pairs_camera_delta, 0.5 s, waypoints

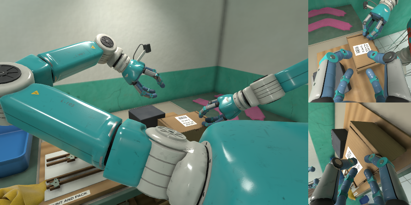R 181 52 665, -65 42 64, -3 82 -57, 24, tips 0 -16 123, 22 0 125, 0 22 125, -15 0 123. L 8 -50 641, 78 53 32, 52 -28 -81, 44, tips 0 30 124, 28 0 124, 0 -28 124, -28 0 124. Base. Camera 415, 0 -93 -37

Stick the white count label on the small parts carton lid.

R: position x=+19 y=-30 z=-22 rotation rx=+0.1 ry=-0.1 rz=+0.3 grip=-7 thumb thumb_x=+0 thumb_y=-1 thumb_z=+0 index index_x=-5 index_y=+0 index_z=-2 middle middle_x=+0 middle_y=-6 middle_z=-2 ring ring_x=+0 ring_y=+0 ring_z=+0 | L: position x=+0 y=-1 z=+0 rotation rx=+0.1 ry=+0.0 rz=+0.0 grip=+26 thumb thumb_x=+0 thumb_y=+13 thumb_z=+0 index index_x=+14 index_y=+0 index_z=+0 middle middle_x=+0 middle_y=-14 middle_z=+0 ring ring_x=-13 ring_y=+0 ring_z=+0 | base forward=+0 left=+0 turn_left=+0.0
